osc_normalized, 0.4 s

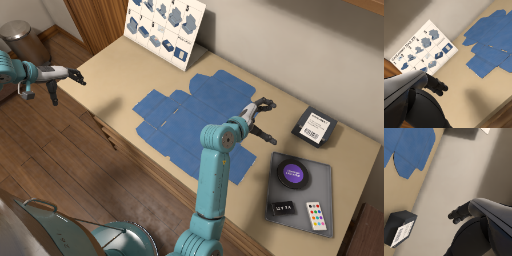R 718 -268 239, 52 -74 -43, 83 55 5, 96, tips 15 -12 123, 21 106 124, 4 106 125. L 428 357 193, 0 0 -100, -100 0 0, 96, tips 15 12 123, 21 -106 124, 4 -106 125. Base. Camera 293 -287 833, 39 29 -87, 61 -79 1

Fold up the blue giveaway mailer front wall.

[-0.113, -0.021, -0.378, 0.921, 0.309, -0.432, -1.00, 0.000, 0.000, 0.000, 0.000, 0.000, 0.000, 0.000, 0.000, 0.000, 0.000, 0.000, 0.000, 0.000, 0.000, 0.000, -1.00, 0.000, 0.000, 0.000, 0.000, 0.000, 0.000, 0.000, 0.000, 0.000, 0.000, 0.000, 0.000]
